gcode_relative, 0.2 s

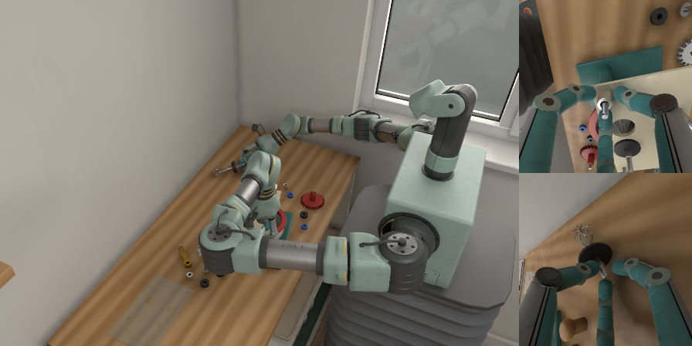R 679 -336 908, 59 59 -55, -39 -38 -84, 18, tips 0 -17 146, 16 8 147, -15 8 146. L 432 28 1013, 0 0 -100, 86 51 0, 26, tips 0 20 147, 19 -11 146, -19 -11 147. Base. Camera 34 899 2039, 33 -69 -64, -90 -43 0

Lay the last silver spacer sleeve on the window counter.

T1 G91 G1 X-0.3 Y0.0 Z0.3 A0.0 B0.0 C0.0 S22.6
T1 M100 (thumb) 0.0 1.1 0.0
T2 G91 G1 X0.1 Y0.1 Z-0.7 A0.0 B0.0 C0.0 S17.8
T2 M100 (thumb) 0.0 -3.7 0.1
T2 M100 (index) -1.9 1.1 0.1
T2 M100 (middle) 1.9 0.3 0.1
